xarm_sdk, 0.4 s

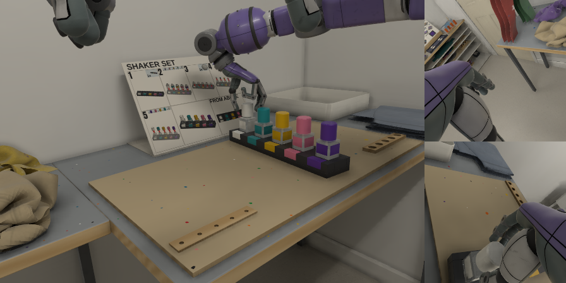R 488 -469 118, 0 0 -100, -100 -9 0, 45, tips 15 17 124, 24 77 125, 6 77 125, -10 40 62. L 431 329 331, 0 1 -100, -94 -34 0, 96, tips 15 12 123, 21 -106 124, 4 -106 125, -13 -107 122. Base. Camera 389 512 318, 20 -93 -30, -98 -20 -5
right.set_servo_cartesian([488.1, -469.3, 117.7, 179.8, 0.0, -85.1])
right.set_gripper_position(403)
right.move_thumb(14.6, 16.6, 124.2)
right.move_index(23.9, 77.2, 125.3)
right.move_middle(5.7, 77.0, 125.2)
right.move_ring(-9.7, 40.2, 62.1)
left.set_servo_cartesian([430.5, 329.5, 331.3, -179.8, 0.3, -70.4])
left.set_gripper_position(850)
left.move_thumb(15.0, 12.0, 123.1)
left.move_index(21.1, -105.7, 124.2)
left.move_middle(4.0, -106.2, 125.3)
left.move_ring(-12.5, -106.9, 121.5)
base.move(0.0, 0.0, 0.0)

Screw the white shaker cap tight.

right.set_servo_cartesian([487.7, -469.0, 118.7, 179.7, 0.0, -54.4])
right.set_gripper_position(409)
right.move_thumb(14.8, 16.1, 124.2)
right.move_index(23.8, 77.4, 125.3)
right.move_middle(6.7, 77.1, 125.2)
right.move_ring(-9.8, 39.9, 65.1)
base.move(-0.1, -0.1, 0.0)
